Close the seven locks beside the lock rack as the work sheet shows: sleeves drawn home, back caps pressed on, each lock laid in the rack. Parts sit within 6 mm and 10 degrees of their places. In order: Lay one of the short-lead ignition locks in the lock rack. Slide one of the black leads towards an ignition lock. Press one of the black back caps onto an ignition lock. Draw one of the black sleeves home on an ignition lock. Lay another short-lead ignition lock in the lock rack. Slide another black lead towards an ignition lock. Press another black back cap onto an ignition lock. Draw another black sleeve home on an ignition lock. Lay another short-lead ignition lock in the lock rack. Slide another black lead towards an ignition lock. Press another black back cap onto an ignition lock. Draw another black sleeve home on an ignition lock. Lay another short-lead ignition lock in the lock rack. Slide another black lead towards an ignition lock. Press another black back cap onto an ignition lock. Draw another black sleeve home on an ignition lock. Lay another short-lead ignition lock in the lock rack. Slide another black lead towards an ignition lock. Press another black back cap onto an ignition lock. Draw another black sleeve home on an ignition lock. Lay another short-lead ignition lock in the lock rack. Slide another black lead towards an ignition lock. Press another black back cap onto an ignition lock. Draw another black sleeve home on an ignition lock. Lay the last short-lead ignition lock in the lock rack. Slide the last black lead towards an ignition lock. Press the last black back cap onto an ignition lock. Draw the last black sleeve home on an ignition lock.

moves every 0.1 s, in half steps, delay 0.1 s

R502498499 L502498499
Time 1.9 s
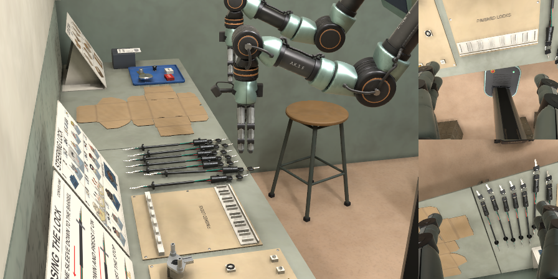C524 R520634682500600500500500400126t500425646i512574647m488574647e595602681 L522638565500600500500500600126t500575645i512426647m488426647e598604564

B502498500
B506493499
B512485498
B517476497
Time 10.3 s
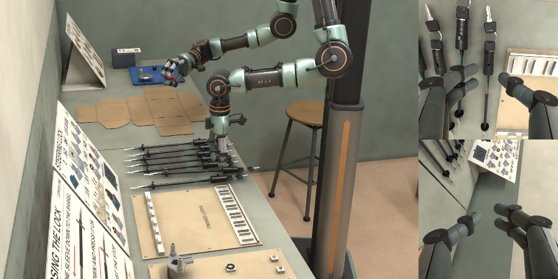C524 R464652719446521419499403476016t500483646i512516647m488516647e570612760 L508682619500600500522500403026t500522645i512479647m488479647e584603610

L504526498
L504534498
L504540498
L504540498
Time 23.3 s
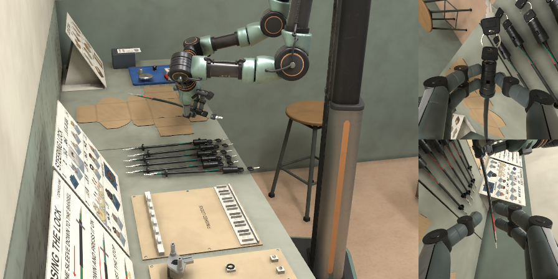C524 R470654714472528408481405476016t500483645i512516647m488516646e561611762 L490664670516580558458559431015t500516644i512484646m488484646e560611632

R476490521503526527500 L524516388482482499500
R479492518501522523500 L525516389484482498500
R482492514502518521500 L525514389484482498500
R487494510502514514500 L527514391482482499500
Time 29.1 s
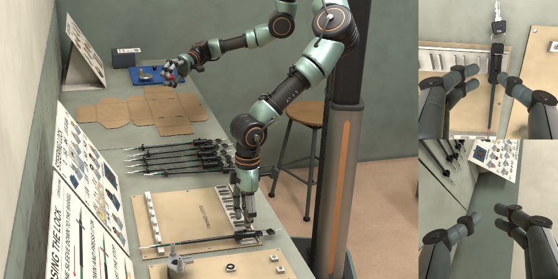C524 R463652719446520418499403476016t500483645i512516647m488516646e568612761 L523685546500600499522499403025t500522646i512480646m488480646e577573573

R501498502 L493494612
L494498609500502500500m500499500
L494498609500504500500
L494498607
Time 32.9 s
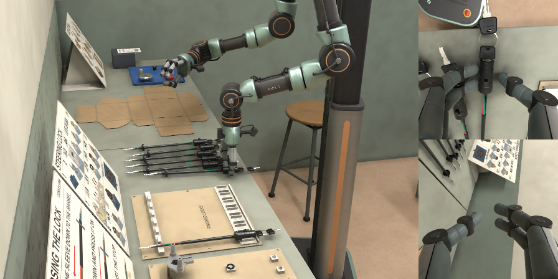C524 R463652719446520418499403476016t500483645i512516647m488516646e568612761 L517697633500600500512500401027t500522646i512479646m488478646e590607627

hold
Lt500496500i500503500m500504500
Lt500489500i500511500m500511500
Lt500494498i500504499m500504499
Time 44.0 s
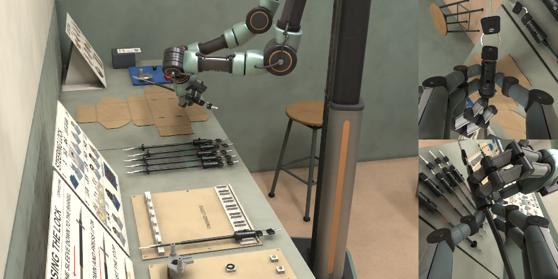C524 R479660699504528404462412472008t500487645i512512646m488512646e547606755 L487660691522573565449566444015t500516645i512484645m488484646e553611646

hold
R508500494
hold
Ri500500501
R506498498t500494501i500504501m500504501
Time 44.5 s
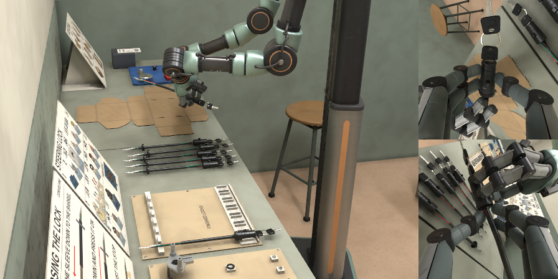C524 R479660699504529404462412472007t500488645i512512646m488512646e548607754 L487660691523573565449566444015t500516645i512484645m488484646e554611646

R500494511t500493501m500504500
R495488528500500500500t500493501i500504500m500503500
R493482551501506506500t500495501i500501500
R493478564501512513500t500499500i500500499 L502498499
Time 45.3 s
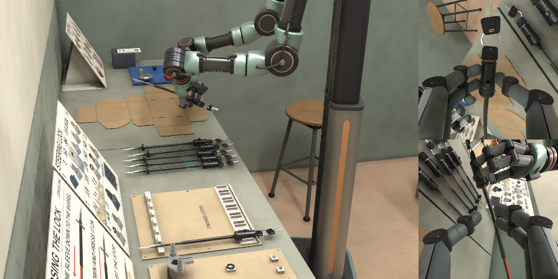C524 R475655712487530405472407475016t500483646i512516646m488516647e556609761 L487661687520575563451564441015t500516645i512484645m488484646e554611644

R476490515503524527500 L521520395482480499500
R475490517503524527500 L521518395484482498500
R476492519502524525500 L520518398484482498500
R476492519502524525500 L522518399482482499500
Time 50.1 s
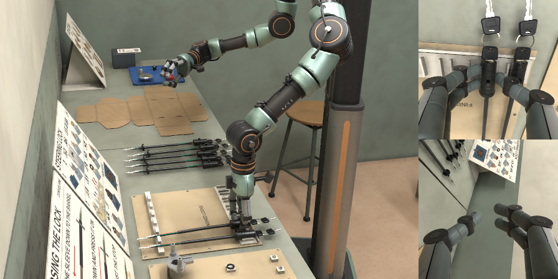C524 R463652719446521418499403476016t500483646i512516646m488516647e568612761 L521693552500600500523500403019t500518645i512482646m488482646e575583580

hold
Lt500501500
Lt500501500i500499500
Lt500502500m500499500
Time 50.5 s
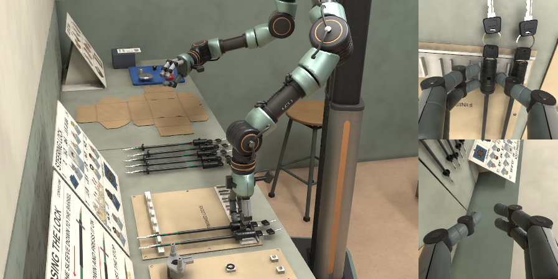C524 R463652719446521418499403476016t500483646i512516646m488516647e568612761 L521693552500600500523500403022t500520645i512481646m488481646e575583580

Li500499500
hold
L501494502
L501482502
R503498503 L502468504
L497450523
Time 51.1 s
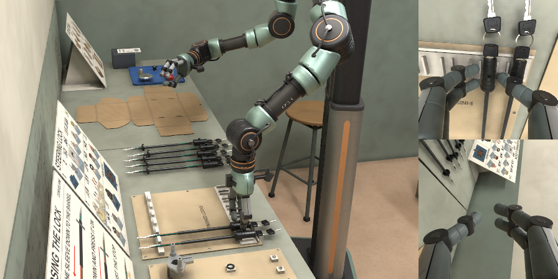C524 R463652719446521418499403476016t500483646i512516646m488516647e568612761 L521691552500600500523500403024t500521645i512480646m488480646e575582579

L492440551t500501500i500498500m500499500
L486454580
L483478598502502499500
L480494606
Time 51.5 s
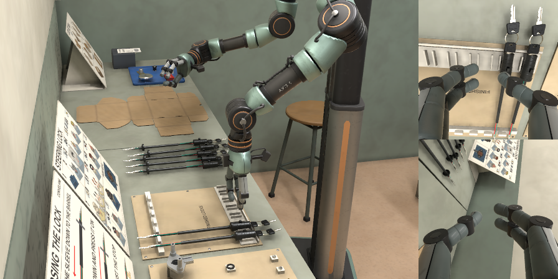C524 R463652719446521418499403476016t500483646i512516646m488516647e568612761 L519682563500600499523499403026t500522645i512479646m488479646e579572573

L478498607
L478498607
L478498607
L479498605
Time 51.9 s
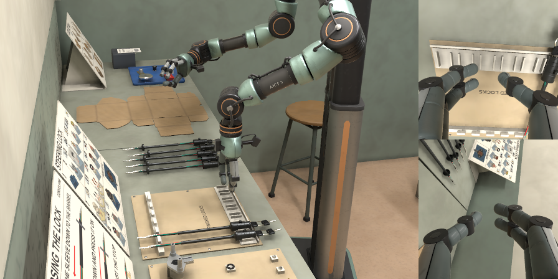C524 R463652719446521418499403476016t500483646i512516646m488516647e568612761 L514682585500600500523500403027t500522645i512478646m488479646e582581580

L479500605
L479500609500502500500
L478498607
L478498607
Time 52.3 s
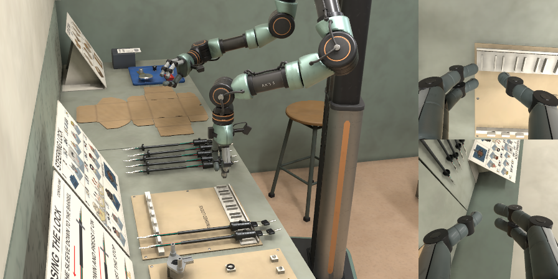C524 R463652719446521418499403476016t500483646i512516646m488516647e568612761 L510682606500600500522500402027t500522645i512478646m488479646e584595595

L478498607
L480498606
L480500606
L482506595
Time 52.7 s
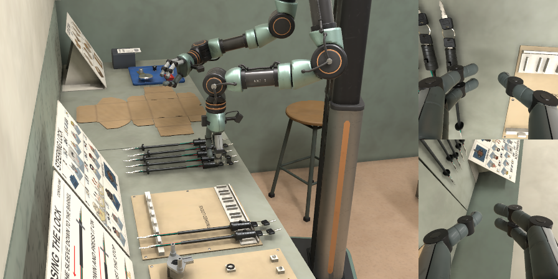C524 R463652720446521418499403476016t500483646i512516646m488516647e568612761 L505682628500600500522500402027t500522645i512478646m488479646e582606616

L484510581
L491516554
L497518528
hold
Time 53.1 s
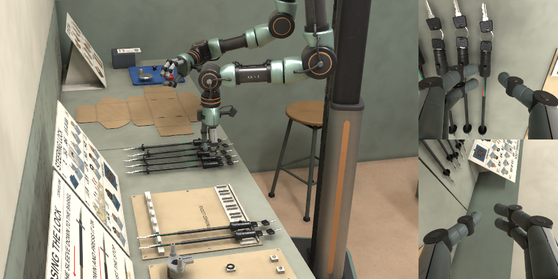C524 R463652720446520418499403476016t500483646i512516646m488516647e569612761 L502685642501600500522500402027t500522645i512478646m488479646e580611635

hold
hold
L502500499
hold
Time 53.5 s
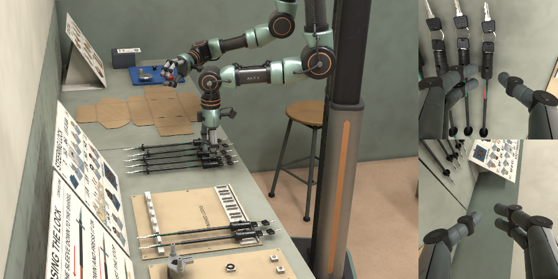C524 R463652720446521418499403476016t500483646i512516646m488516647e569612761 L502686643500600500522500402027t500522645i512478646m488479646e579611636

L502508499
L502516499
L502528499
L502536499
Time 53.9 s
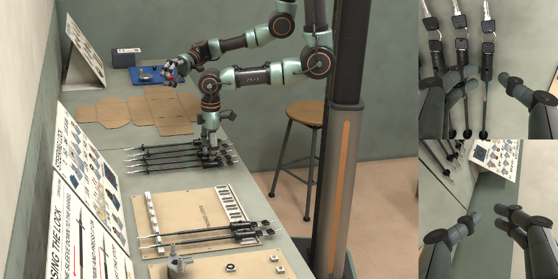C524 R463652720446521418499403476016t500483646i512516646m488516647e569612761 L502689643500600500522500402027t500522645i512478646m488479646e579611636

L502536499
L503530497
L504520494
L503512492
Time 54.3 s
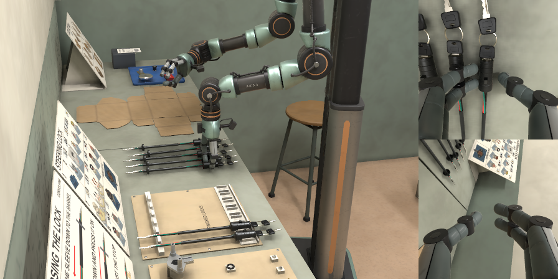C524 R463652720446521418499403476016t500483646i512516646m488516647e569612761 L502696642501600500522500402027t500522645i512478646m488479646e577611636

hold
hold
hold
Lt500492500i500508500m500507500
Lt500497500i500501500m500501500
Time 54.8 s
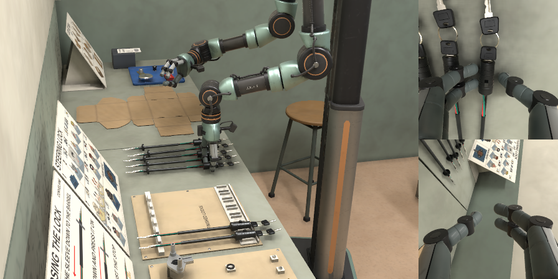C524 R463652720446521418499403476016t500483646i512516646m488516647e569612761 L502697641500600500522500402026t500522645i512478646m488479646e577611636

Lt500491497i500507498m500507498
Lt500483492i500512495m500513495
Lt500477489i500518493m500519493
Lt500479490
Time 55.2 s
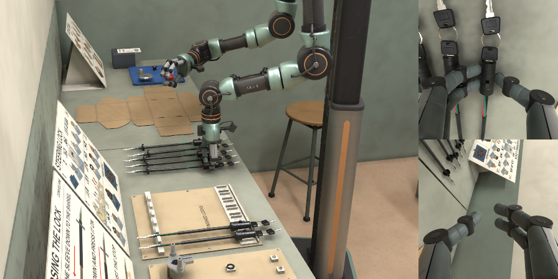C524 R463652720446521418499403476016t500483646i512516646m488516647e569612761 L502697641500600500522500402016t500516644i512483645m488483646e577611636

hold
hold
L502492499502500506500
L502482499507502510500
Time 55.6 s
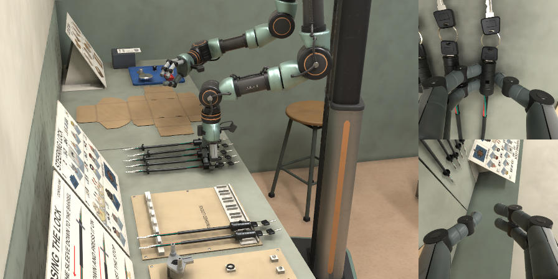C524 R463652720446521418499403476016t500483646i512516646m488516647e569612761 L502697641500600500522500402015t500516644i512484645m488483646e577611636

L504464498514502518500
L504448500520504526500
L500440511524508527500
L493440525525514524500
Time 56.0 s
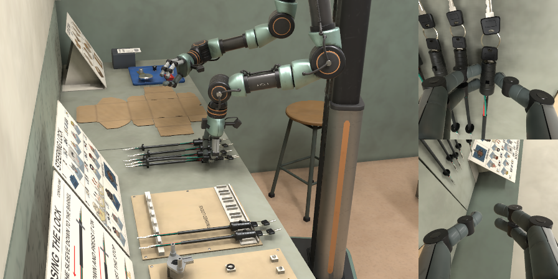C524 R463652720446520418499403476016t500483646i512516646m488516647e569612761 L502689642486598511518513403015t500516644i512484645m488483646e585609630

L481450547525520513500
L474460566525528507500
L469468576522532501500
L472470577521534498500
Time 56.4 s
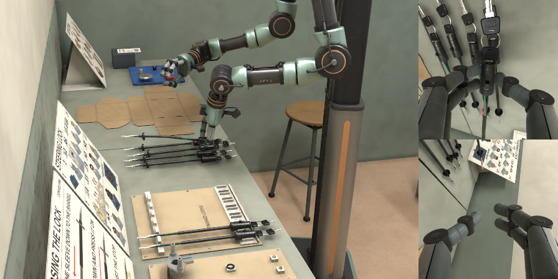C524 R463652720446521418499403476016t500483646i512516646m488516647e568612761 L498680652481593531501531405015t500516644i512484645m488483646e587608626

L475470574520534496500
L477470573521534498500
L480470570521534498500
L481468567520534496500
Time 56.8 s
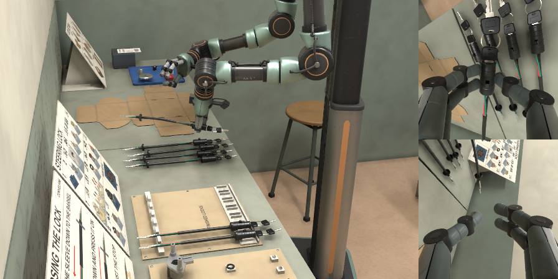C524 R463652720446521418499403476016t500483646i512516646m488516647e569612761 L493674668492588547480544413015t500516644i512484645m488483646e577611633

L482466564520534496500
L483466562518534497500
L484464559521534498500
L486464554519532498500
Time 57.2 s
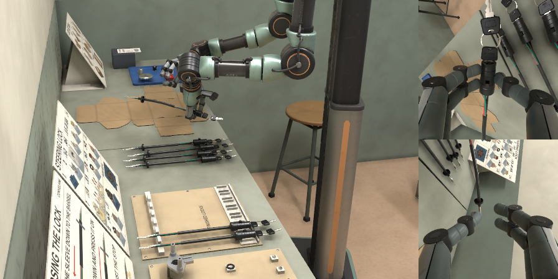C524 R463652720446521418499403476016t500483646i512516646m488516647e569612761 L489667681507581558462556426015t500516644i512484645m488483646e565612640

L491466545516528497500
L493472534514522496500
L496482521510514498500
L498488512506508499500
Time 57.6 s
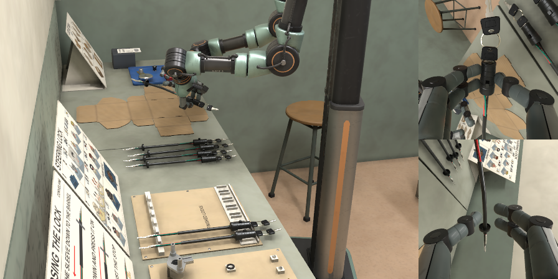C524 R463652720446520418499403476016t500483646i512516646m488516647e569612761 L487661690521574564451565442015t500516644i512484645m488483646e555611645

hold
L503496501
hold
hold
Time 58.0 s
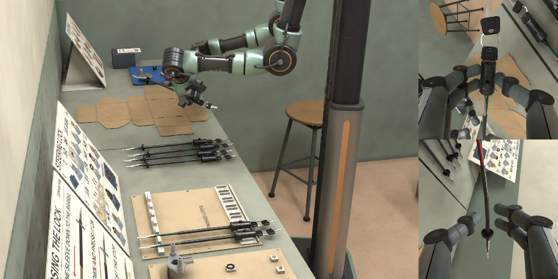C524 R463652720446520418499403476016t500483646i512516646m488516647e569612761 L487660691522573565450566444015t500516644i512484645m488483646e553611646

hold
hold
L502500499
L501500497
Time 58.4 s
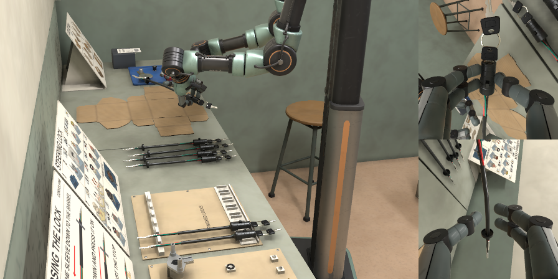C524 R463652720446520418499403476016t500483646i512516646m488516647e569612761 L487660691522573565450566444015t500516644i512484645m488483646e553611646

hold
hold
Lt500480491m500518492
hold
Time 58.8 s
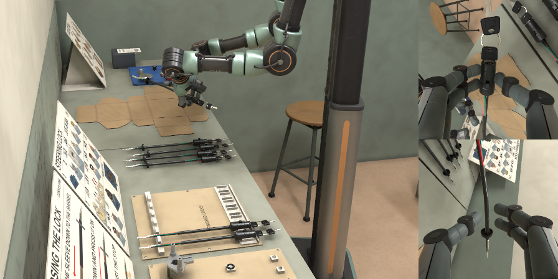C524 R463652720446521418499403476016t500483646i512516646m488516647e569612761 L487660691522573565450566444015t500516644i512484645m488483646e553611646

R500500496
R495502489499502498500
R489506479
R482508468499504498500
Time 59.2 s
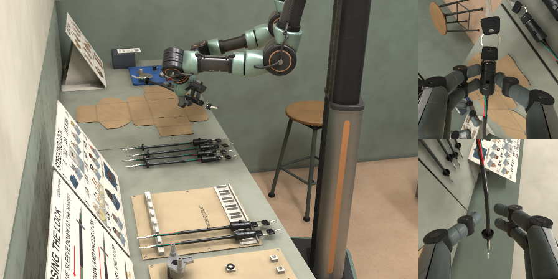C524 R462653718446521419498403476016t500483646i512516646m488516647e568612761 L487660691522573565450566444015t500516644i512484645m488483646e553611646

R482508468
R488504477
R494502487
hold
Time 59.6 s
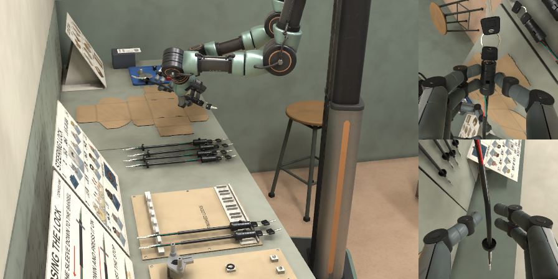C524 R459655713445521419498403477016t500483646i512516646m488516647e564611756 L487660691522573565450566444015t500516644i512484645m488484646e553611646

hold
hold
Rt500506499i500496500m500495500
hold
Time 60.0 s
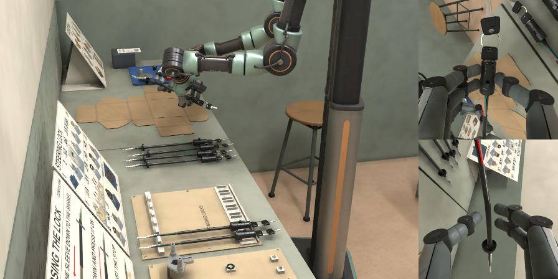C524 R458655713445521419498403477016t500483646i512516646m488516647e564611756 L487660691522573565450566444015t500516644i512484645m488484646e553611646

Rt500505500i500496500m500495500
Rt500504500i500496500m500495500
Rt500502500i500496500m500495500
Rt500499500i500498500m500500499
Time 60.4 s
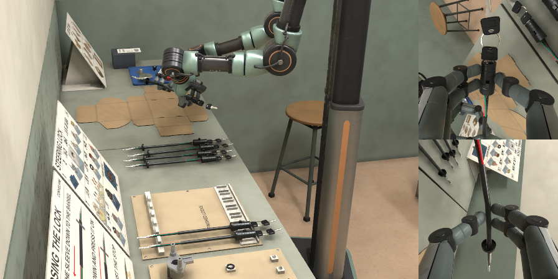C524 R458655713445521419498403477006t500489646i512511647m488511647e564611756 L487660691522573565450566444015t500516644i512484645m488484646e553611646

Rt500504498i500498499m500497498
Rt500509497i500496498m500495498
Rt500511495i500494497m500493497
Rt500510496
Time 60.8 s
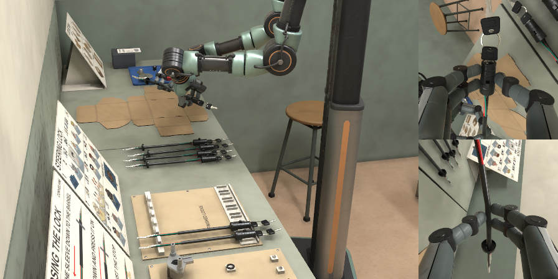C524 R458655713445521419498403477004t500490645i512511646m488511647e564611756 L487660691522573565450566444015t500516644i512484645m488484646e553611646

R506498498i500493497m500492497
R512500493
R522504486
R533506481
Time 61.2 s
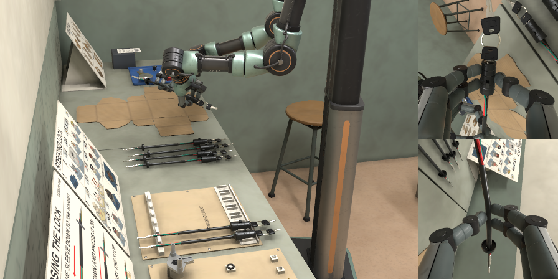C524 R459655712445521419498403477003t500490645i512511646m488510646e565611756 L487661691522573565450566444015t500516644i512484645m488484646e553611646

R540506476
R540506476
R534506479
R526506485
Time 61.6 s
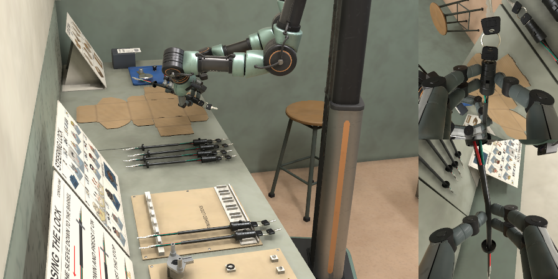C524 R467656707445521419497403477003t500490645i512511646m488510646e571611752 L487660691522573565450566444015t500516644i512484645m488484646e553611646

R514502492t500505498i500496499m500496499
Rt500499500i500499500m500499500
Rt500498500i500502500m500501500
Rt500497500i500503500m500503500
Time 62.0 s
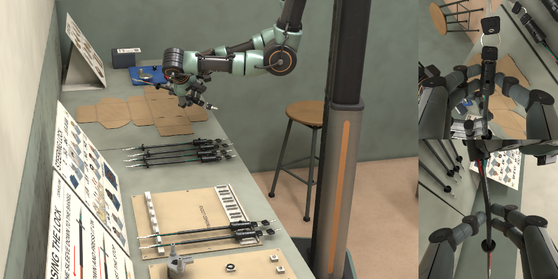C524 R469657706445521419498403477005t500489645i512511647m488511647e573611751 L487661691522573565450566444015t500516644i512484645m488484646e553611646

hold
Ri500502500
Rt500498500i500501500
hold
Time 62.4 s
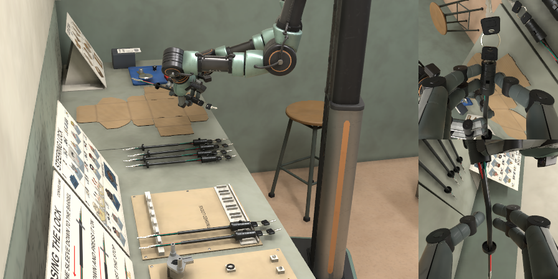C524 R469657706445521419498403477012t500485645i512514647m488514647e574611750 L487660691522573565450566444015t500516644i512484645m488484646e553611646

Rm500501500
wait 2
R513494514
R518490532
R497488549499500498500
R465486556496498495500
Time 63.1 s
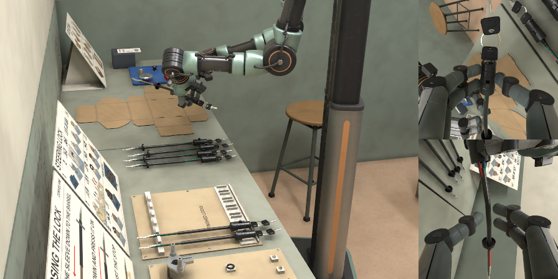C524 R470656709445521419497403477012t500485645i512514647m488515647e576612752 L487660691522573565450566444015t500516644i512484645m488484646e553611646

R437488557495498493500
R428492550495498493500m500499500
R432494534t500504499i500497499m500496499
R439496515t500502500i500498500m500498500
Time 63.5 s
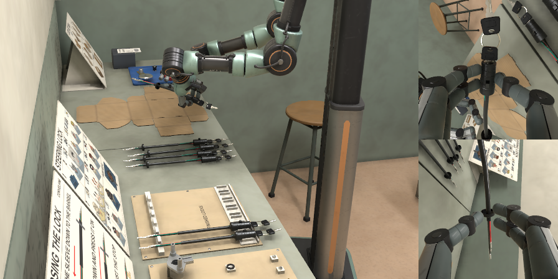C524 R460655720447521418494402479012t500485645i512514647m488514647e565611761 L487660691522573565450566444015t500516644i512484645m488484646e553611646

R456502493t500503499i500497499m500497499
R470504480t500499500i500501500m500499500
R492504477t500500501i500500501
R510502478502500499500t500499501i500500501
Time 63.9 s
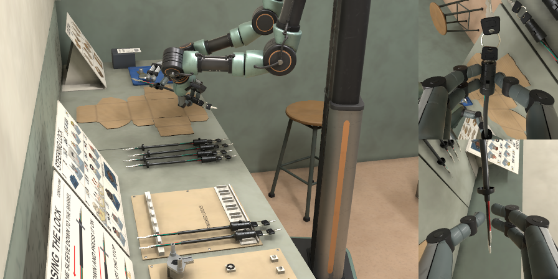C524 R450655720447520418494402480007t500488645i512512646m488511646e553608762 L487660691522573565450565444015t500516644i512484645m488484646e553611646

R534502472500494496500m500501500
R551502467500488489500
R555504466498480481500
R548504469499474477500
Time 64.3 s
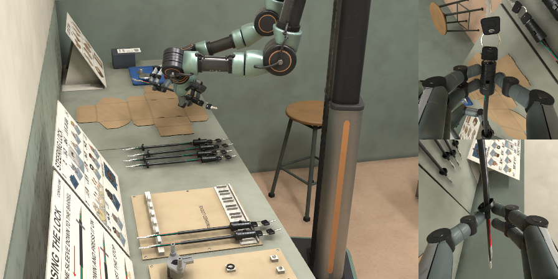C524 R455656715451522416491403479008t500487646i512512647m488512646e556609759 L487660691522573565450566444015t500516644i512484645m488484646e553611646

R541504469498472475500 L502498499
R540506472497472473500
R542506471496470471500
R542504471497470473500
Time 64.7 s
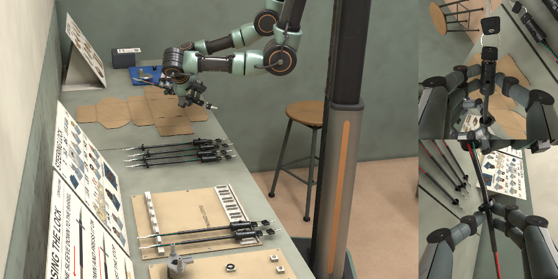C524 R464658708471528408478405478008t500487646i512512647m488512646e554609758 L487660691522573565450566444015t500516644i512484645m488484646e553611646

R544504470497470473500
R542504471498472475500
R532502478498476481500
R524502485498484486500
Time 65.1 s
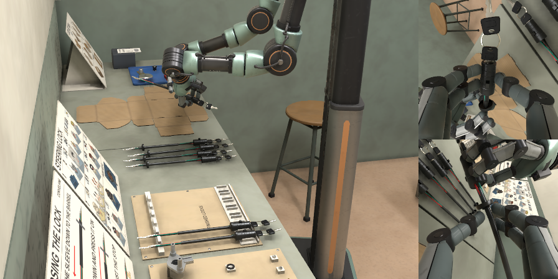C524 R473659702496529404465410475008t500487646i512512647m488512646e547607756 L487660691522573565450566444015t500516644i512484645m488484646e553611646

R518502490
R516502491501496497500
R518502490
R516500491
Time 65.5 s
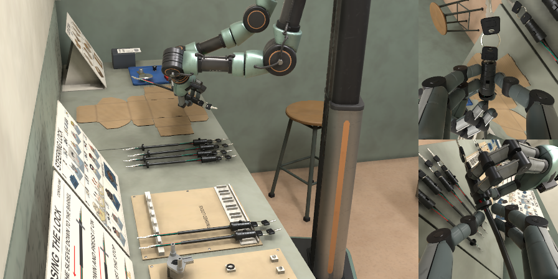C524 R477660699505528404461412472008t500487646i512512647m488512646e545605755 L487660691522573565450566444015t500516644i512484645m488484646e553611646

R514500492 Lt500481492m500518492
R512500493
hold
R509500496 L497498503501500502500
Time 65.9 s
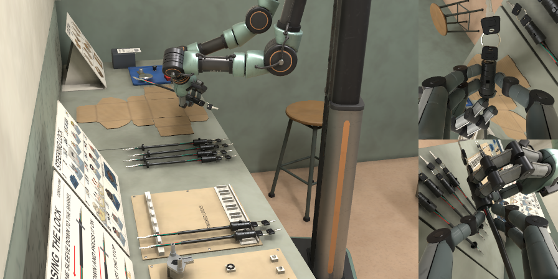C524 R479660698505529404462412471008t500487645i512512647m488512646e547606754 L487661691522573565450566444015t500516644i512484645m488484645e554611646

Ri500500499
hold
R506498498t500495500i500504499m500504500
R500492511t500494500
